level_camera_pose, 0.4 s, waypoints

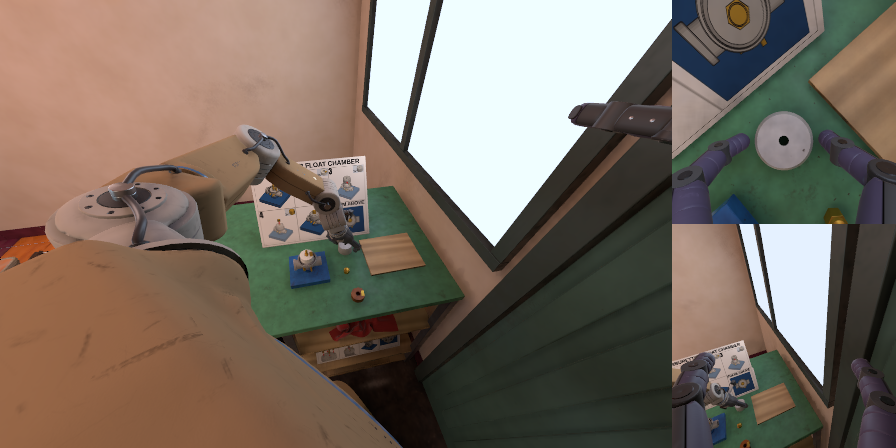R 271 75 167, 15 27 95, 97 16 -20, 126, tips 0 -74 146, 0 74 147. L 32 641 532, 18 93 33, 88 0 -48, 65, tips 0 41 146, 0 -41 146. Base. Head 49 45. Camera 668, 0 70 71, 100 0 0
R568519292515527595597516480126t500500500i500500500 L508660383518593533588500452065t500500500i500500500 B500500500 E500500

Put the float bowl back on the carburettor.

L508661383518593533588500452056t500495500i500505500
